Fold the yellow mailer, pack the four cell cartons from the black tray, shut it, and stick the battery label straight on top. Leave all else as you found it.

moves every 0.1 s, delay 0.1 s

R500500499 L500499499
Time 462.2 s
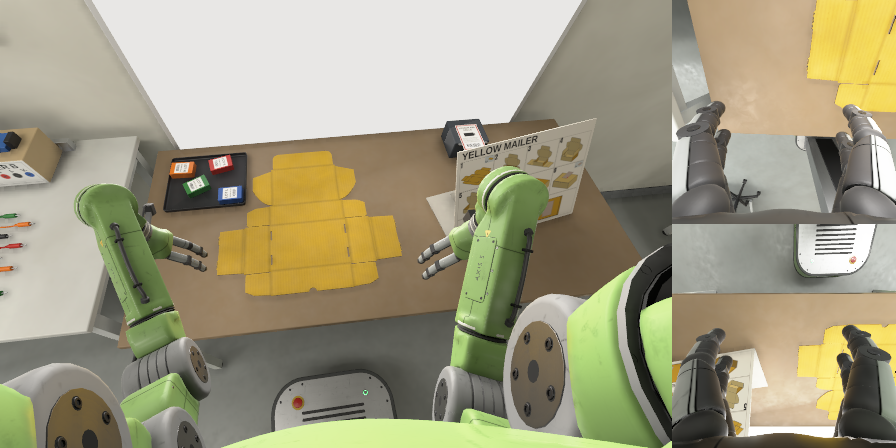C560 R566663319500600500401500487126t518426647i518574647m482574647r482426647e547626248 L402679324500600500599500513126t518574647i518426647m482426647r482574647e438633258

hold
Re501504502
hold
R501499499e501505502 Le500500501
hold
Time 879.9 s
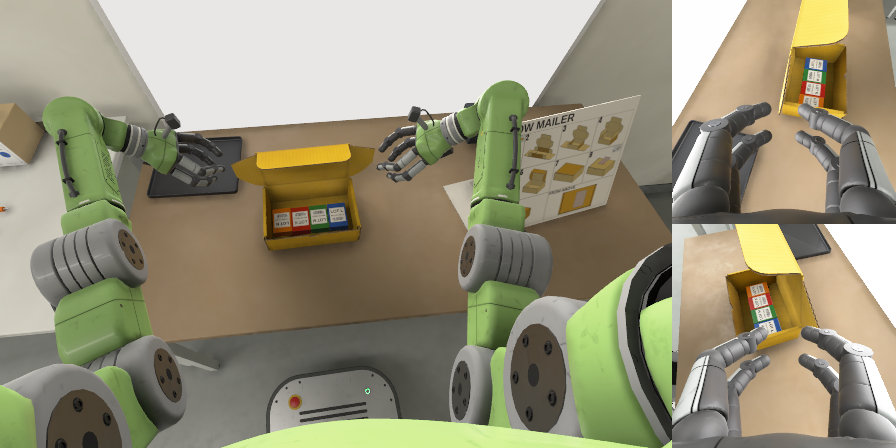C560 R530645375430571509514501599034t519476646i518526646m482524646r482476646e557603292 L429646372568570521530500405030t518523646i518477647m482477646r482523647e422597289

R505499522500494500500t500508498i500488497m500488497r500512497
R501503522501493499500t500501500i500499500m500499500r500501500
R499503514501495499500t500498501i500502501m500504501r500496501
R499501505
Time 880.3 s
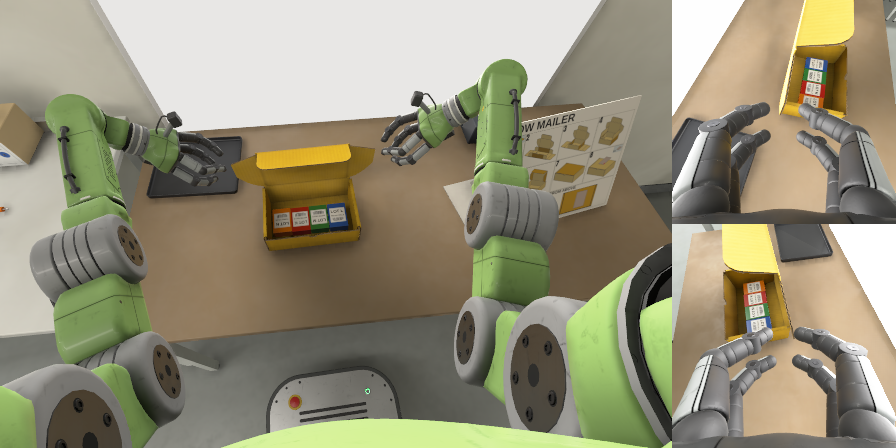C560 R532645385429571502504501600028t519478646i518522646m482521646r482479646e560596307 L429646372567571521531499405031t518524647i518476646m482476647r482524646e422596289

Rt500498501
Re500506502 Le500507501
hold
hold
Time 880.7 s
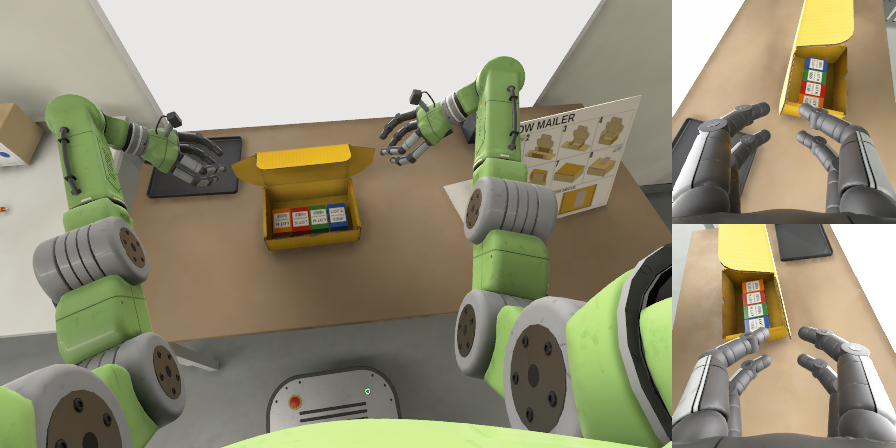C560 R532645385430571502504501600032t519476647i518524646m482524646r482476646e560597308 L429646372567571521531499405031t518524647i518476646m482476647r482524646e422597290

R494506500 L506505501
R489511500 L511511502
R486514499 L513514504
R486513499 L513512505
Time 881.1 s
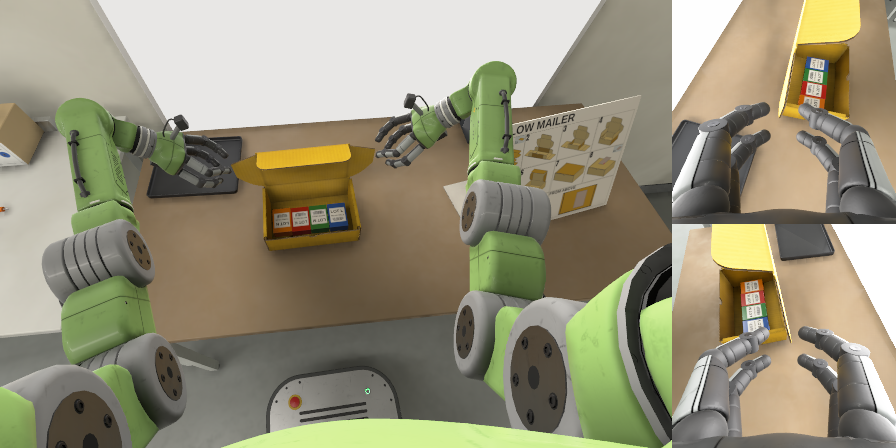C560 R528649385430571502505501600032t519476647i518524646m482524646r482476646e558599308 L433650373567571521531498405031t518524647i518476646m482476647r482524646e424600290

R486513500 L513512504
R488512500t500503499i500498500m500498500r500502500 L511512503t500496500i500502500m500503500r500498500
R493507499t500506499i500496500m500496500r500504500 L507507502t500494500i500505500m500506500r500495500
R498503499t500505500 L502502500t500494500
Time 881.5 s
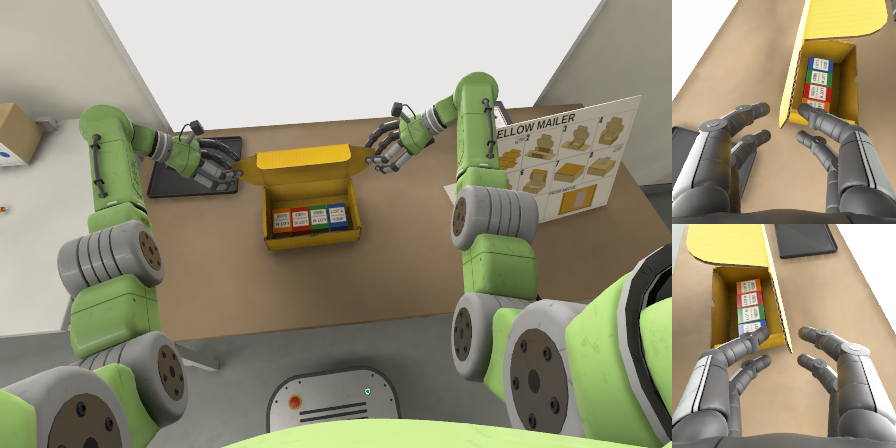C560 R524654386430571502504501600029t519478646i518523646m482523646r482477646e556601308 L437655375567571521531498405028t519521647i518477646m482477647r482523646e425601291

R501500499t500504500i500496500m500496500r500504500 L499500498t500494500i500505500m500506500r500495500
R502500499t500504500i500496500m500496500r500504500 Lt500494500i500505500m500506500r500495500
Rt500504500i500496500m500496500r500504500 L499499498t500494500i500505500m500506500r500495500
Rt500504500i500496500m500496500r500504500 Lt500494500i500505500m500506500r500495500
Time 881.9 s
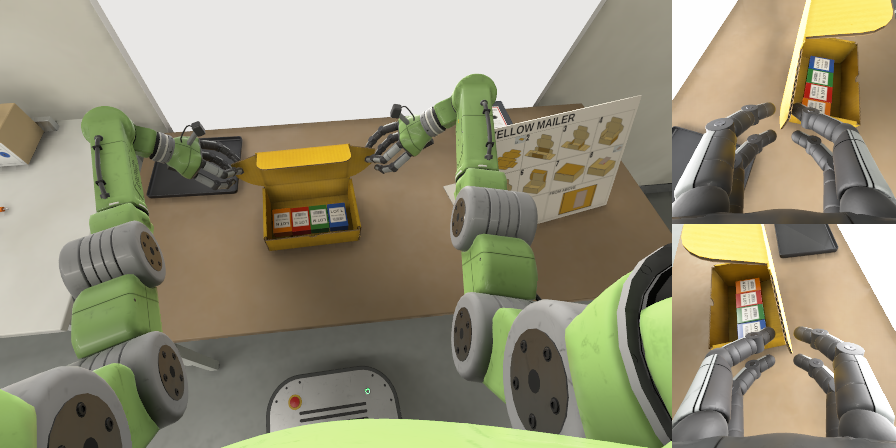C560 R524655386430571503505501600018t519484646i518518646m482518646r482482646e556602308 L437655375567571521531499405014t519513647i518483646m482485647r482517647e426602291

Rt500504500i500496500m500496500r500504500 Lt500494500i500505500m500506500r500495500
Rt500504500i500496500m500496500r500504500 Lt500499499i500505500m500506499r500495500
Rt500504500i500496500m500496500r500504500 Li500505500m500506499r500495500
Rt500504500i500496500m500496500r500504500 Li500505500m500505500r500495500
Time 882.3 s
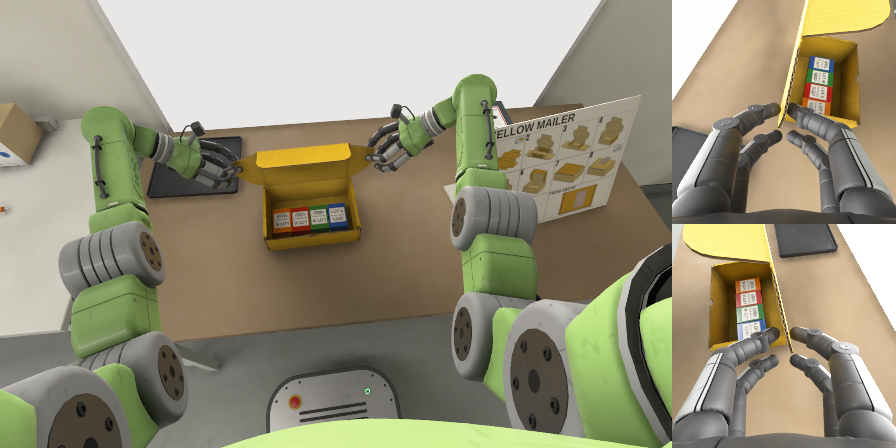C560 R524655386430571503505501600008t519490646i518513646m482513646r482487646e556602308 L437655375567571521531499405004t519510646i518490647m482493646r482510647e425602291

Rt500504500i500496500m500496500r500504500 Lt500501500i500505500r500495500
Rt500504500i500496500m500496500r500504500 Li500501500m500501500r500499500
Rt500504500i500495500m500496500r500504500 Lt500487494i500517491m500518490r500482490
Rt500499500i500501500m500496500r500504500 Lt500475486i500532477m500533476r500466477
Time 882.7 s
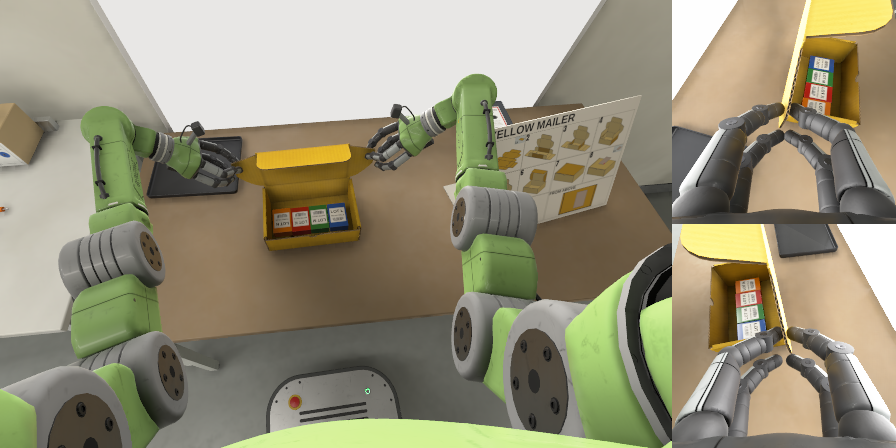C560 R524655386430571503505501600001t519493647i518510647m482509646r482491646e556602308 L437655375567571521531499405001t519511646i518493647m482494647r482508647e425602291

Ri500501500m500495500r500504500 L500499498t500469479i500541466m500542464r500458465
Rt500509496i500486494m500489495r500511495 L500498497t500470480i500540468m500540466r500459467
Rt500522488i500468482m500472482r500528482 L499497497m500540467
Rt500531479i500457467m500460467r500540467
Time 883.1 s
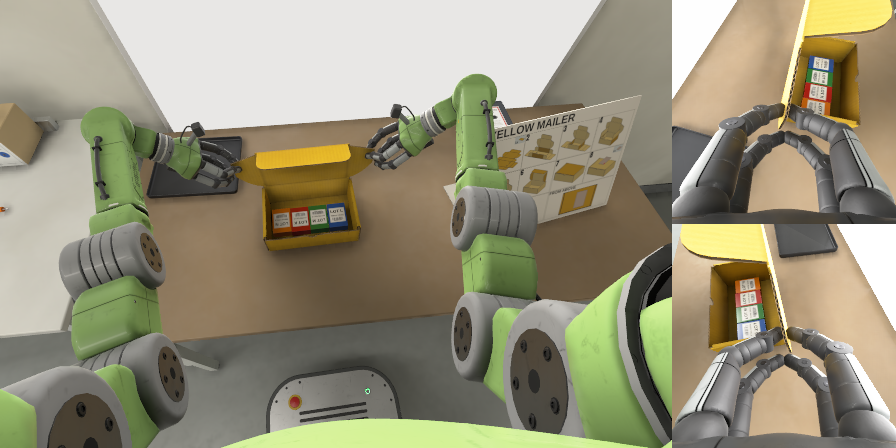C560 R524655386430571503505501600000t519495646i518509646m482505646r482494646e556602308 L437655374567571521531499405000t518507645i518495645m482497645r482506645e426602291

Rt500531478i500457466m500460467r500540467
Ri500457466
R501499498500501500500m500461468 L500499498500499500500
R500498496500505500500t500530479 L501499496500495500500
R499498494500509500500 L502499493500491500500
